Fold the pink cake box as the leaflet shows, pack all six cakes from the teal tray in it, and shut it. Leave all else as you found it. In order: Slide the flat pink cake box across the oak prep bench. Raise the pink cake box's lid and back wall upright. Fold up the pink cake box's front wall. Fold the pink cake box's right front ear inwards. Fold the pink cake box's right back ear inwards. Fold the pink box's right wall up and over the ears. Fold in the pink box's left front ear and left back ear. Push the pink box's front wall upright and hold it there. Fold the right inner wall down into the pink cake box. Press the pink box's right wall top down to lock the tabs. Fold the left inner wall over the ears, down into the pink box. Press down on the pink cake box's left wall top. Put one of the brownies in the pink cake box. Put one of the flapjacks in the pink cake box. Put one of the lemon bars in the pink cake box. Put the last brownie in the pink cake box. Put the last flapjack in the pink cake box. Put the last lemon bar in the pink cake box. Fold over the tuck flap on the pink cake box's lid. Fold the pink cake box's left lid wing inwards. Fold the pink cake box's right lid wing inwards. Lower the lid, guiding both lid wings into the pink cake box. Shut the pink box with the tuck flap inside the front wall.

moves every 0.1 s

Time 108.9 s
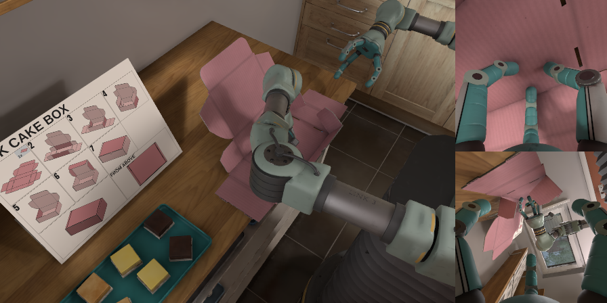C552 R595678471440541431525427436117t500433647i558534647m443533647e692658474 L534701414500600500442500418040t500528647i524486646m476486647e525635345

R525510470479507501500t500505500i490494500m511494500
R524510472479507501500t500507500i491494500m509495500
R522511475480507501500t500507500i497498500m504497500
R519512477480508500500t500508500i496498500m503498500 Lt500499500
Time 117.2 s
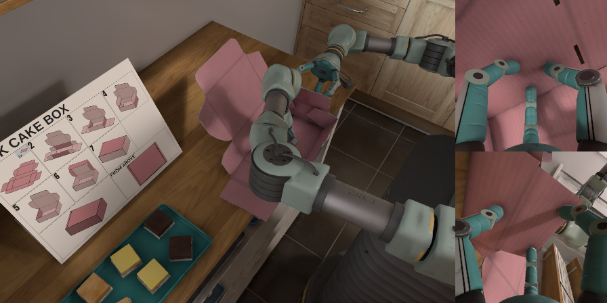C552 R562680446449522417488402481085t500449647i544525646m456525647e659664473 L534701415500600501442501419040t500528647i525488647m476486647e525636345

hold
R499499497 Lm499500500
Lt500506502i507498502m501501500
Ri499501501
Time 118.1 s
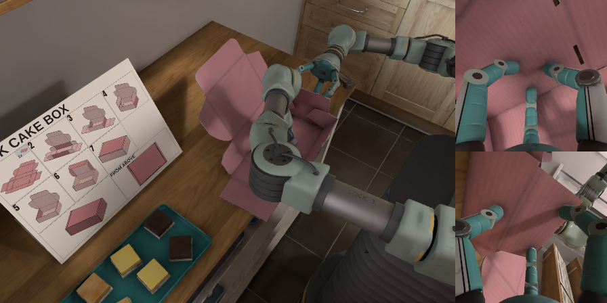C552 R562680446449522417488402481085t500449647i543525647m456525647e659665473 L534701415500600501442500419040t500527647i525487646m475486647e525635345

R497498496506500496500 Lt500507502m501501500
R495497494510499494500 Li506496503
R494497494512499493500 Lm502501500
R494497493512499492500
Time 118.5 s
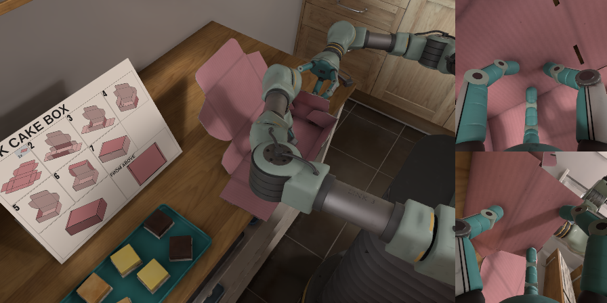C552 R561680445451531419484405473085t500449647i544525647m456525647e658661474 L534701415500600501442500419040t500528647i525487647m476486647e525635345

R495499493512500492500
R495500492512500492500 Li506495502m501500500
R496500492513500493500i499500500 Lt500507501
R496500492513500493500i498500499 Lm500499500
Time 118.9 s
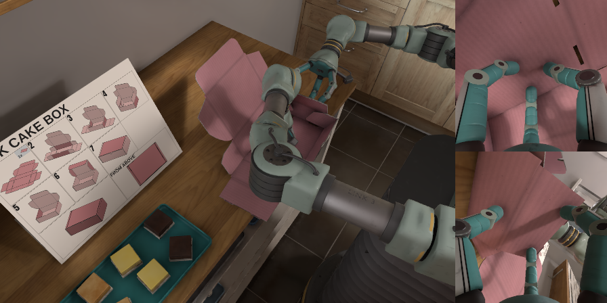C552 R560680443455546424476411461086t500449647i544526647m456526647e656656476 L534701415500600501442501419039t500528646i525487646m477487647e525635345

R496501493513500492500i498499499
R496501493513501492500 Lt500506502m500499500
R496502493513500492500m500499500 Li506495503
R496502493513500492500i501499501m500498500
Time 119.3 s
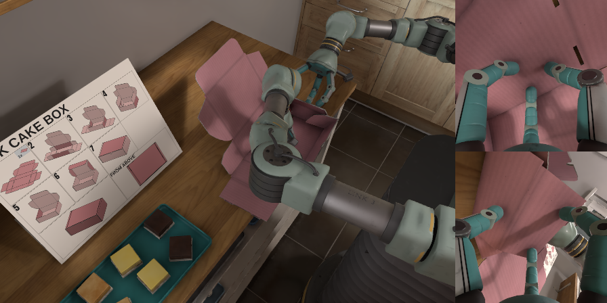C552 R559681442458558430470419450085t500449647i543526646m456527647e653650476 L534701415500600501442501419040t500529646i524487646m476486646e525636345

R496504493512500492500 Lm499499501
R497504493512500492500m500497500 Lt500505502i506495503
R497504492513500492500m501498500
R497504493513500492500i501497500m501499500
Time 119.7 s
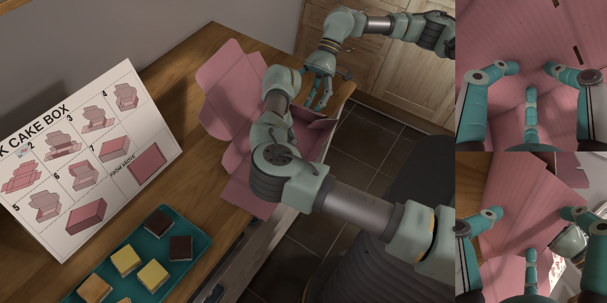C552 R558682440464571440463430439085t500449647i543527647m456525647e649645476 L534701415500600501442501419040t500529646i524486647m476486647e525636345

R497504493513500492500 Li506494503
R496504494513500492500 Lt500504502
R496505494513500492500
R497505495513500492500i500498500
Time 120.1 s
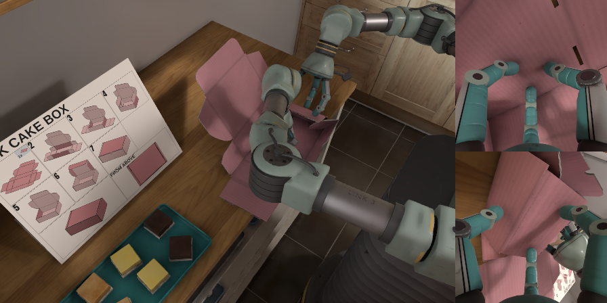C552 R557684439471582451457443430085t500449647i544526647m456526647e644640476 L534701415500600501442501419040t500528647i524486647m476486647e525635345

R498505495513500492500
R499504496510500494500m501498500 Lm498500500
Ri499497500 Lt500504501
R500502498503500498500
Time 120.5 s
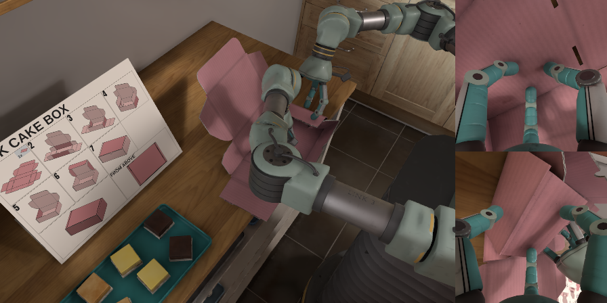C552 R556685438476589461454454424085t500449647i544526646m456526647e639636474 L534701415500600500442500419040t500528647i524486647m476486647e525635345

hold
R500502499m501497500 Li506495502
hold
Lt500503501
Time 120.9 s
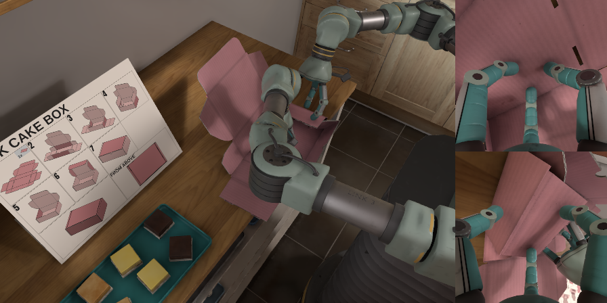C552 R556685438477589461454455424085t500449647i544526646m456526647e639636474 L534701415500600500442501419041t500528646i524486647m475486646e525636345

Ri498497501 L501508497
L499507497
L497505496
Ri498496500 L494503496i506496503
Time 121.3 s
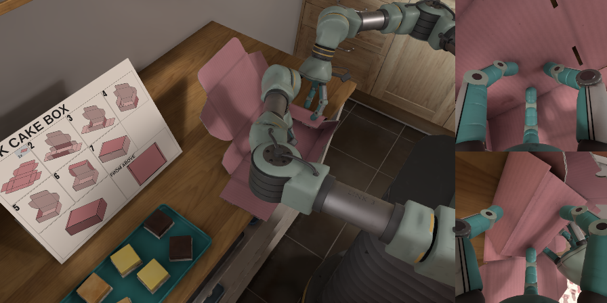C552 R556685438477589461453455424085t500449647i544526647m457525647e639636474 L534701415500600500442501419041t500528646i524485646m475486646e525635345

L490500495
L486497494i505498502
L483495493t500499500i503501501m501500500
L479491493t500498499i501504500
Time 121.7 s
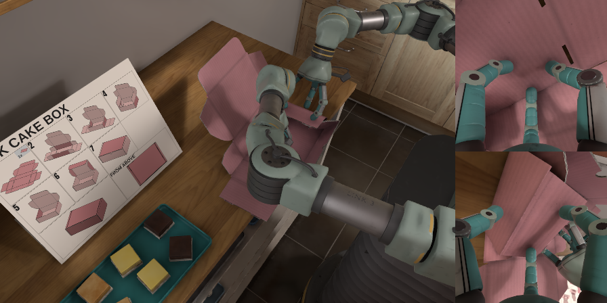C552 R556686438477589461453455424084t500449647i544525647m457525646e639636474 L530701413501600500442501418048t500531647i530481649m475486647e524635343

L472482493t500497499i498504499
L466475492i495504498
L462472490i495503498
Ri498497499 L464472488500499499500
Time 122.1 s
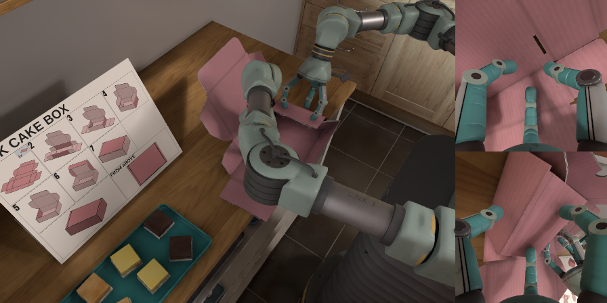C552 R556686438477589461453455424084t500449647i544525647m457525646e639636474 L522696411501600500442501419042t500528647i527485648m476485647e523630340

Rm500499500 L474474487502496496500
L486477487504493492500i499500500m499501500
L497479486506490489500
Ri499499500 L506480485507488486500
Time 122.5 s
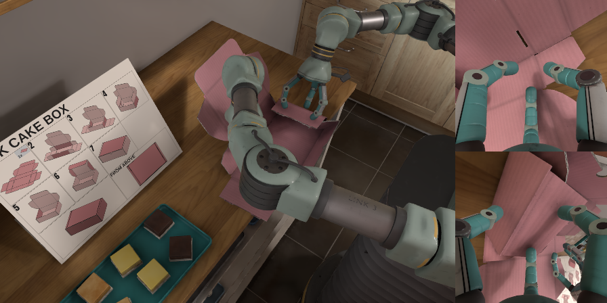C552 R556686438477589461453455424083t500449647i543523646m457525646e639636474 L514687407507600504447507415040t500528647i525486647m476486647e520627335

L512483484508487484500
Ri499500501 L516484483508486484500
Ri500500501m500499500 L518485481508486484500
L520485480508486484500
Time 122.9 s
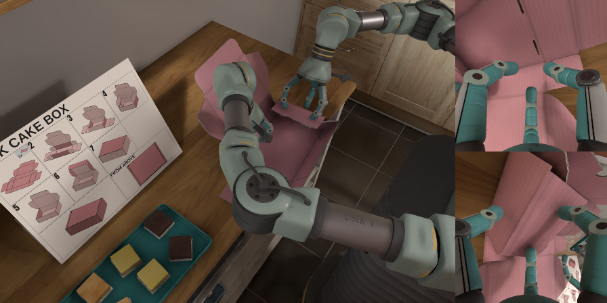C552 R556686438477589462453455424083t500449647i543524646m457525646e639636474 L517682403521597514461521410040t500528647i525486647m476486647e517630324

L519487480508487483500
Ri500500501 L517489481508487483500
L513491483508487483500
Ri501500500m499500500 L509494484507486484500
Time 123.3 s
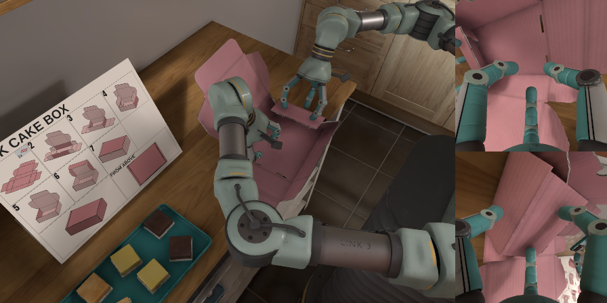C552 R556686438477589461453455424083t500449647i543525647m457524646e639636474 L524678397536589528482536408040t500528647i525486647m476486647e515637312

Rm500501500 L505497486508486484500
L503499487508486484500
Ri501500500 L500501487508486483500
L499501487508487483500
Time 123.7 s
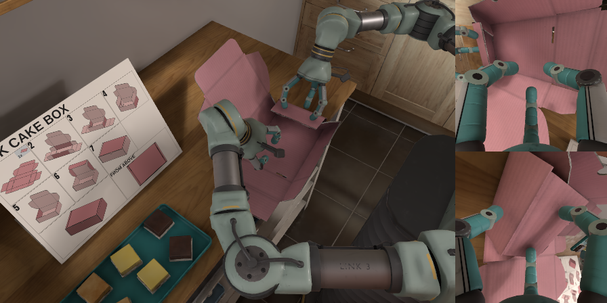C552 R556686438477589462453455424084t500449647i543525647m457524646e639636474 L526677394545580540501544410040t500528647i525486647m476486647e515645301

L498502487508487484500
L497502487508487484500
L497504487508486484500
Ri501500500m499501501 L496506486508486484500
